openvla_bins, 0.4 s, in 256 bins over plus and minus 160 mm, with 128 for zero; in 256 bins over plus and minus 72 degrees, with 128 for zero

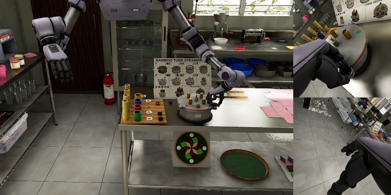R -367 -98 1124, 0 90 43, 68 31 -66, 96, tips 15 -12 123, 26 105 124, 5 106 125, -16 106 122, -40 102 103. L 409 38 1536, 0 91 42, 82 24 -52, 28, tips 15 -25 124, 22 -68 126, 5 -67 125, -12 -43 56, -28 -40 51. Base. Camera 806, 0 -90 -43

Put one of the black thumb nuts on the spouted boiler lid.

128 128 128 128 128 128 255 128 128 128 128 128 128 128 128 128 128 128 128 128 128 128 129 129 128 128 57 94 110 128 133 128 129 124 128 128 124 128 128 129 133 128 129 133 128 128 128
